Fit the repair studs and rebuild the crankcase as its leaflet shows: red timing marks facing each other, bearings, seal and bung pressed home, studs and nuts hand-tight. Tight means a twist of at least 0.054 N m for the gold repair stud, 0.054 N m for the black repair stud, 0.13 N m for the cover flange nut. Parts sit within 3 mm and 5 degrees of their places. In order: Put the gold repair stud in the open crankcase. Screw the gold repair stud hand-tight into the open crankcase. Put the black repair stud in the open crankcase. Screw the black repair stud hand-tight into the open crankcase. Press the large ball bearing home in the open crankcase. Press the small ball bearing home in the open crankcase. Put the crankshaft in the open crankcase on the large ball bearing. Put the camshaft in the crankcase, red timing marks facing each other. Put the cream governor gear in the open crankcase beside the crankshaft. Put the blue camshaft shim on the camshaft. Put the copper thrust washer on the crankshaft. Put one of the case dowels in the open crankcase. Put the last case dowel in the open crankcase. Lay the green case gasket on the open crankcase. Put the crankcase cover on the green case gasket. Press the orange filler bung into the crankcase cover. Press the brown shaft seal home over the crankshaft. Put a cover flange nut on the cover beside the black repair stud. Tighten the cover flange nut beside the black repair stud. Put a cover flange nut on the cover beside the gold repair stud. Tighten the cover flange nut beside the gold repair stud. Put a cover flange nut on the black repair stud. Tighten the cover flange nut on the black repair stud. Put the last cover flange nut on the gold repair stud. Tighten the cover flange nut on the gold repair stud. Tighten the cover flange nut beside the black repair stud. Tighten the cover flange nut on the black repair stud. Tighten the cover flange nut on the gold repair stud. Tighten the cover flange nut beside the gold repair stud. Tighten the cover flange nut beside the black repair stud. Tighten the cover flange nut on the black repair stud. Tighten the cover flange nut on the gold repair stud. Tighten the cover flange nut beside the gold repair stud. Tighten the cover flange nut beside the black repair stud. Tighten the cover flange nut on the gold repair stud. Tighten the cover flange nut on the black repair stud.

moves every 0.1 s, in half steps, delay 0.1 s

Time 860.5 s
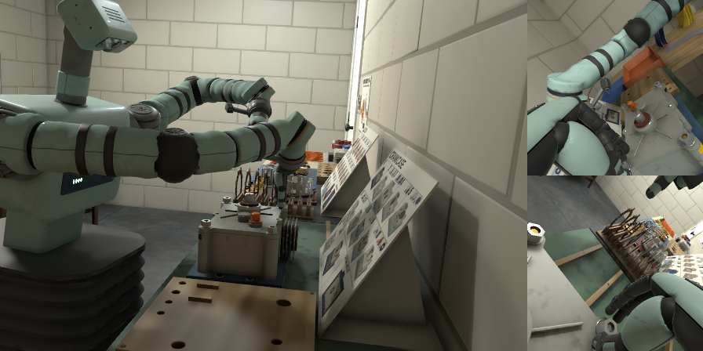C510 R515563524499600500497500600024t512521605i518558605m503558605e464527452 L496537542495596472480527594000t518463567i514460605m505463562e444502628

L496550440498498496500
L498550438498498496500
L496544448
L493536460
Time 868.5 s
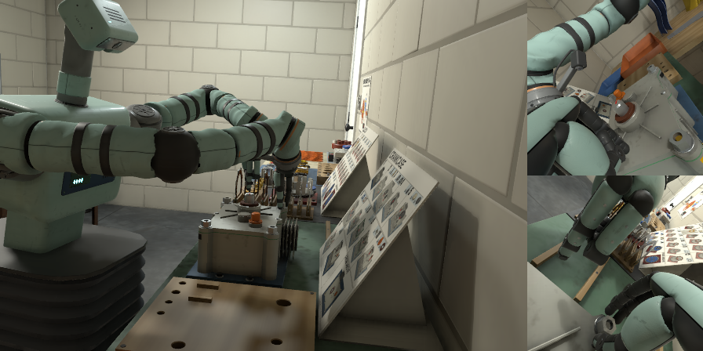C510 R515563524499600500520501598023t513522604i518557605m503557605e464526447 L496553529499596473474526593000t518463567i514460605m505463562e456508625

L496444552508470505500
L498456552510470505500
L498460552510470505500
L498460552510468503500
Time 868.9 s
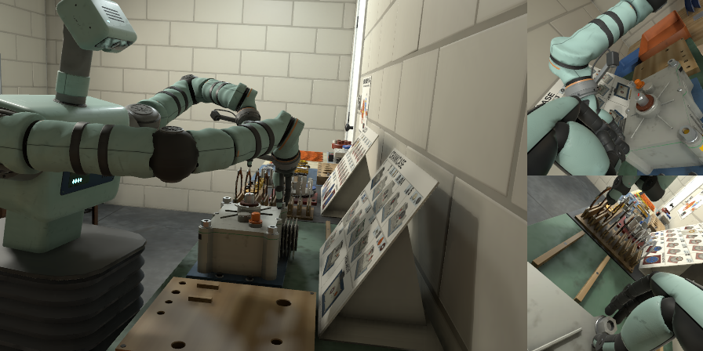C510 R515563524499600500521501598023t513522604i518557605m503557605e464526447 L495542542502598479453519586000t518463567i514460605m505463562e441501629

L495458550510468503500
L493458551510470505500e462496505
L493460551510470505500e468500504
L495462550510468503500
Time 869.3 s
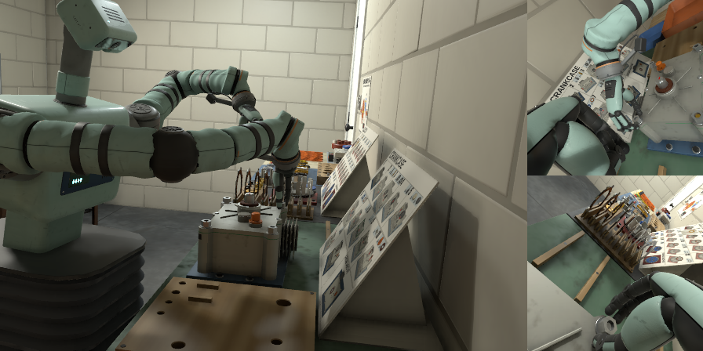C510 R515563524499600500521501598023t513522604i518557605m503557605e464526447 L495533554502599487433511573000t518463567i514460605m505463562e429498631

L495460550510468503500
L495460550512470505500
L497464546510472505500
L499468542508474503500
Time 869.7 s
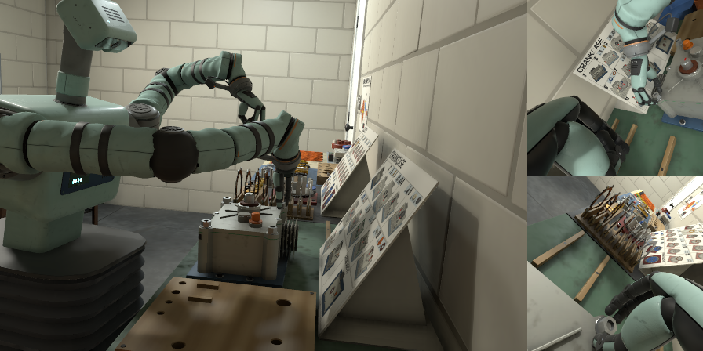C510 R515563524499600500521501598023t513522604i518557605m503557605e464526447 L494525566501600495417504556000t518463567i514460605m505463562e422497631

L498476532508480501500
L495484518506488502500
hold
hold
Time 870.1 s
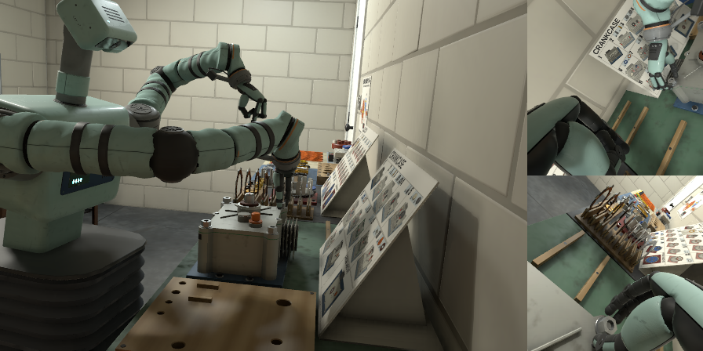C510 R515563524499600500521501598023t513522604i518557605m503557605e464526447 L494521573500600500410500545000t518463567i514460605m505463562e419495630

L498498498500500500500
hold
R498494498
R498482498
R496472498
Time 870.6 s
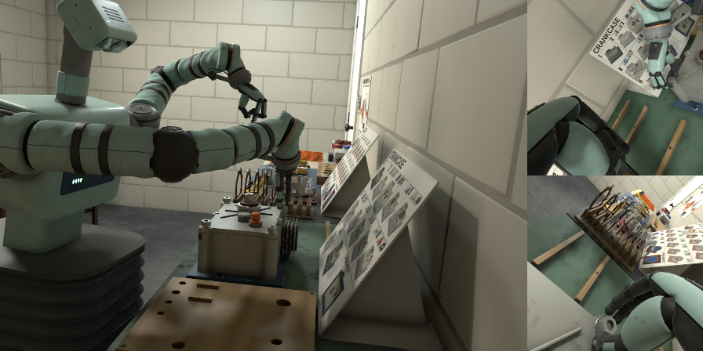C510 R515563524499600500521501598023t513522604i518557605m503557605e464526447 L494521573500600500410500544000t518463567i514460605m505463562e419495630

R496468498
R496468498
R498478498
hold
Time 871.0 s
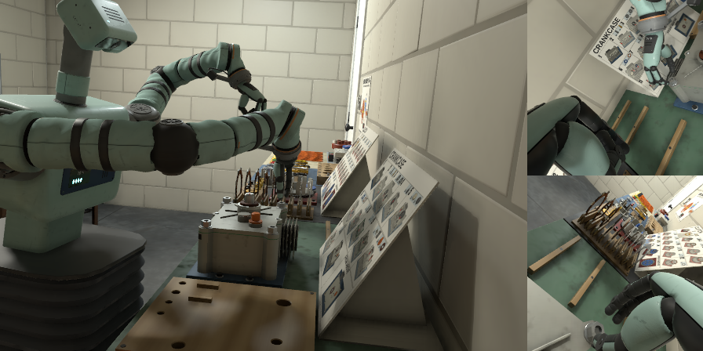C510 R515557524499600500520501598023t513522604i518557605m503557605e464523447 L494521573500600500410500544000t518463567i514460605m505463562e419495630

hold
hold
Rt503501500i500503500m500501500
Rt523512498i501519500m500510503
Rt540529488i503540493m500537502
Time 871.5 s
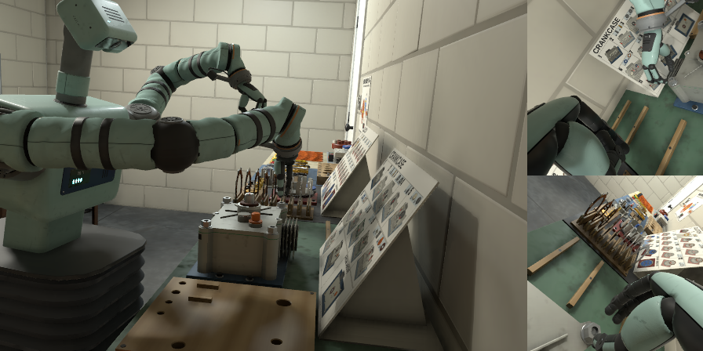C510 R515556524499600500520501598023t513522604i518558605m503557605e464522447 L494521573500600500410500544000t518463567i514460605m505463562e419495630

Rt540544474i504553481m500553494
Rt519551463i503542480m500559479
Rt498542467i502524484
Rt490526478i501510490m500519485
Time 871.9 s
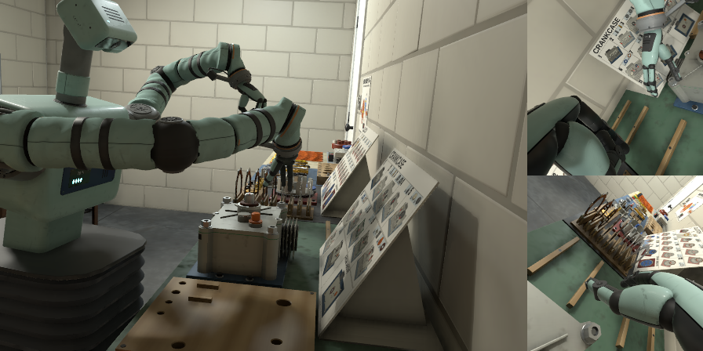C510 R515556524499600500521501598036t559561583i521609592m503608602e464522447 L494521573500600500410500544000t518463567i514460605m505463562e419495630

Rt496510490i499501499
Rt497497502i495483514m500482512
Rt495483510i492453524m500440515
Rt485471512i494432519m501415488
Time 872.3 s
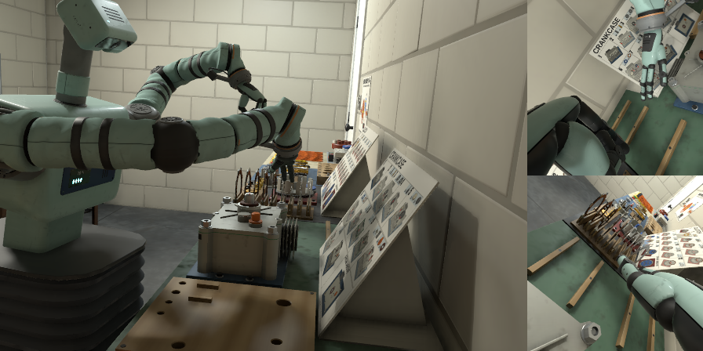C510 R515556524499600500521501598022t551585563i521615588m503624591e464522447 L494521573500600500410500544000t518463567i514460605m505463562e419495630

Rt475462504i497440507m502430463
Rt473466496m502466463
Rt482479494i500488498m501492481
Rt490491496i500496499m500498494
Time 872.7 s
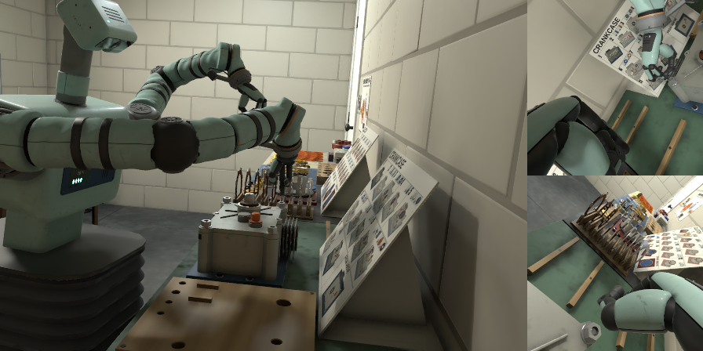C510 R515556524499600500521501598000t529549572i514546606m505538571e464522447 L494521573500600500410500544000t518463567i514460605m505463562e419495630

Rt496498498i500497499m500500495
R496498498506500500500t498497499i501496499m500500496
R498500494514500501500t499499499i500499500
R499502490522498500500t499498499
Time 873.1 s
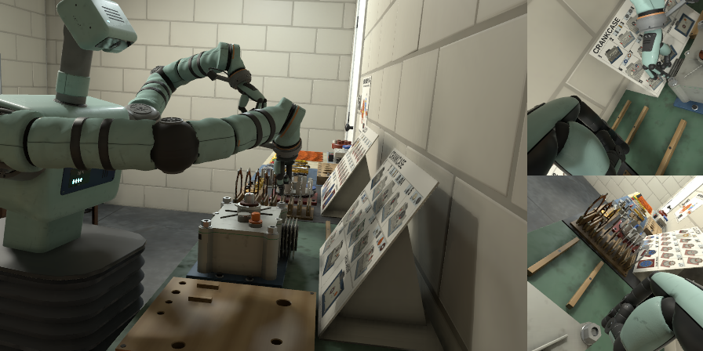C510 R515556524499600501521499598000t519539568i514542605m505537563e464523447 L494521573500600500410500544000t518463567i514460605m505463562e419495630

R499506490528498502500i500499500
R497506490526500502500
R497504492520500501500t500499500
R498502496514500501500
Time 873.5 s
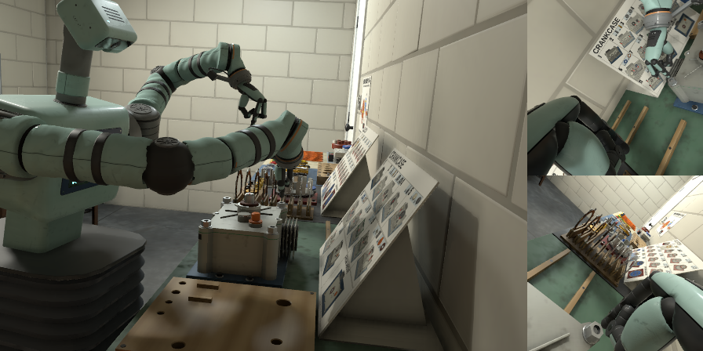C510 R516558523498598520520481596000t518538567i514541605m505536563e463531440 L494521572500600500410500545000t518463567i514460605m505463562e419495630

hold
hold
hold
hold
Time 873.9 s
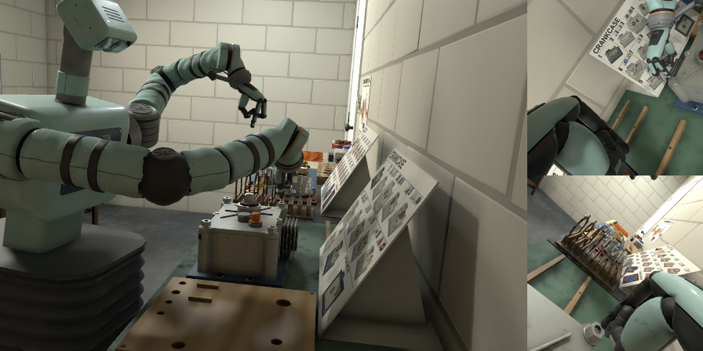C510 R516558523497597526520475595000t518537567i514541605m505536563e463534438 L494521573500600500410500544000t518463567i514460605m505463562e419495630

hold
hold
R496496496
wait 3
R496506502
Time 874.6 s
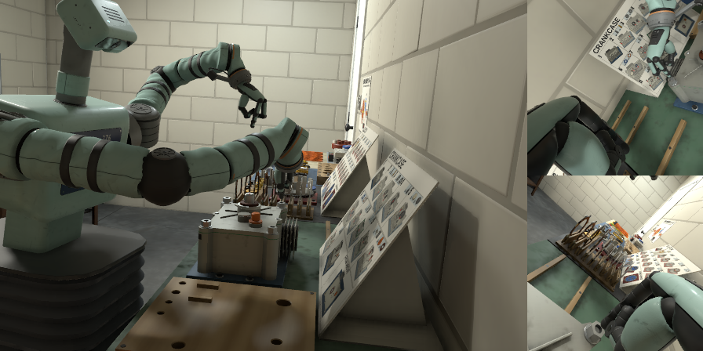C510 R516558522498597526520475595000t518537567i514541605m505536563e463534438 L494521573500600500410500544000t518463567i514460605m505463562e419495630

R498516504
R498514502e500504506
R498508500
R498506498
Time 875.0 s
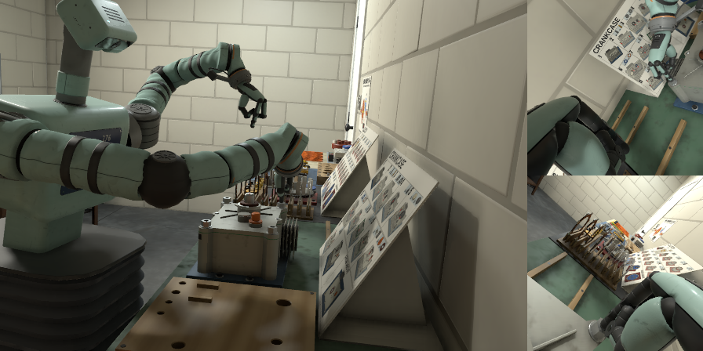C510 R516561523497597526520475595000t518537567i515540605m505536563e463535439 L494521573500600500410500544000t518463567i514460605m505463562e419495630

R496506498
R498510498
R498512498
Ri500499500
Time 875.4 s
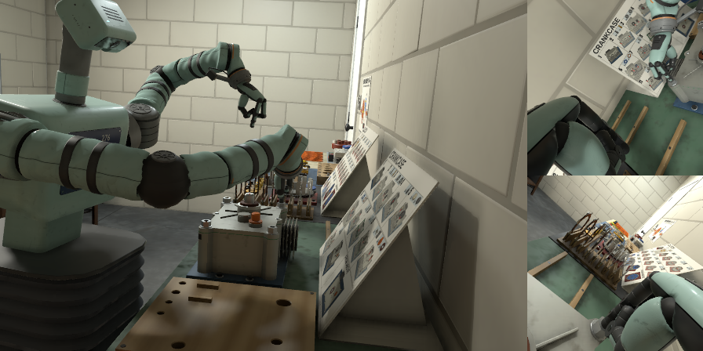C510 R516562523498596526520475595000t518537567i514541605m505536562e463536439 L494521572500600500410500544000t518463567i514460605m505463562e419495630

hold
R498512500
hold
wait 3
R498512498498514500500
